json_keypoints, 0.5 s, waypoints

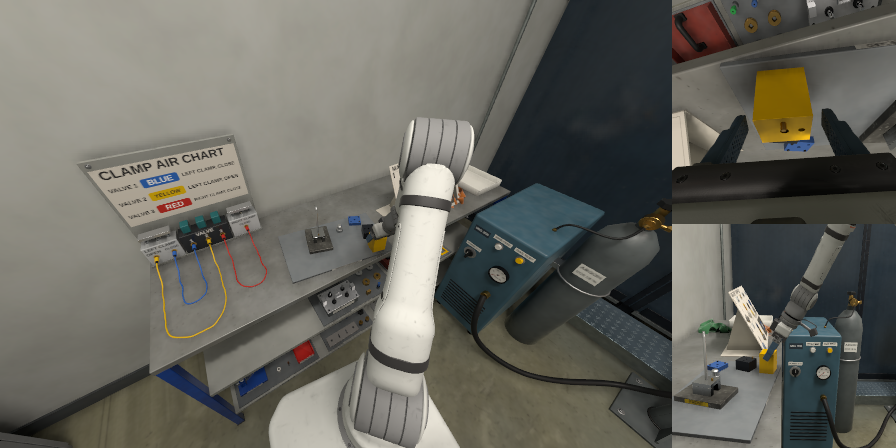R 542 -295 77, 49 -2 -87, 4 100 0, 80. Camera 2 117 727, 69 -29 -66, -39 -92 0
{"arm": {"points": [483.2, -293.3, 181.4, 539.9, -345.3, 76.6, 543.7, -245.3, 76.8]}}

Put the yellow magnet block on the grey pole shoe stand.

{"arm": {"points": [486.5, -293.7, 175.3, 544.5, -313.6, 70.6, 546.0, -277.6, 70.8]}}
